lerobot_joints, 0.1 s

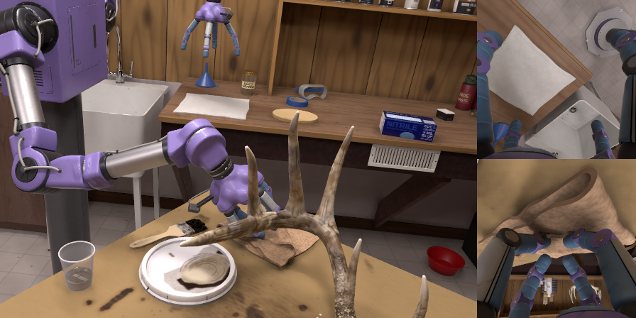R joints 22 32 91 69 -91 -32, 727 -426 36, 59 17 -79, 35 83 44, 34, tips 0 -26 178, 26 1 178, 0 28 179, -25 0 179. L joints 0 139 117 -68 83 -96, 444 406 298, 0 0 -100, 0 -100 0, 195, tips 0 110 179, 110 0 179, 0 -110 179, -110 0 179. Camera 698 -1289 583, -5 91 -41, 99 10 9
{"right_j1.pos": 22.4, "right_j2.pos": 31.9, "right_j3.pos": 90.6, "right_j4.pos": 68.6, "right_j5.pos": -90.7, "right_j6.pos": -32.3, "right_grip.pos": 17, "right_thumb_x.pos": 0.0, "right_thumb_y.pos": -25.5, "right_thumb_z.pos": 178.2, "right_index_x.pos": 26.5, "right_index_y.pos": 1.0, "right_index_z.pos": 178.3, "right_middle_x.pos": 0.2, "right_middle_y.pos": 28.0, "right_middle_z.pos": 178.6, "right_ring_x.pos": -25.4, "right_ring_y.pos": -0.4, "right_ring_z.pos": 178.7, "left_j1.pos": -0.2, "left_j2.pos": 138.9, "left_j3.pos": 116.6, "left_j4.pos": -68.2, "left_j5.pos": 83.0, "left_j6.pos": -95.7, "left_grip.pos": 100, "left_thumb_x.pos": 0.0, "left_thumb_y.pos": 109.8, "left_thumb_z.pos": 178.8, "left_index_x.pos": 109.9, "left_index_y.pos": 0.0, "left_index_z.pos": 178.8, "left_middle_x.pos": 0.0, "left_middle_y.pos": -109.9, "left_middle_z.pos": 178.8, "left_ring_x.pos": -109.9, "left_ring_y.pos": 0.0, "left_ring_z.pos": 178.8}

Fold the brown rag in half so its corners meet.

{"right_j1.pos": 22.0, "right_j2.pos": 31.9, "right_j3.pos": 90.7, "right_j4.pos": 68.5, "right_j5.pos": -90.3, "right_j6.pos": -32.5, "right_grip.pos": 14, "right_thumb_x.pos": 0.0, "right_thumb_y.pos": -22.7, "right_thumb_z.pos": 178.3, "right_index_x.pos": 22.4, "right_index_y.pos": 0.1, "right_index_z.pos": 178.3, "right_middle_x.pos": 0.2, "right_middle_y.pos": 23.5, "right_middle_z.pos": 178.7, "right_ring_x.pos": -20.4, "right_ring_y.pos": -0.4, "right_ring_z.pos": 178.7, "left_j1.pos": -0.3, "left_j2.pos": 139.0, "left_j3.pos": 116.5, "left_j4.pos": -68.1, "left_j5.pos": 83.0, "left_j6.pos": -95.7, "left_grip.pos": 100, "left_thumb_x.pos": 0.0, "left_thumb_y.pos": 109.8, "left_thumb_z.pos": 178.8, "left_index_x.pos": 109.9, "left_index_y.pos": 0.0, "left_index_z.pos": 178.8, "left_middle_x.pos": 0.0, "left_middle_y.pos": -109.9, "left_middle_z.pos": 178.8, "left_ring_x.pos": -109.9, "left_ring_y.pos": 0.0, "left_ring_z.pos": 178.8}
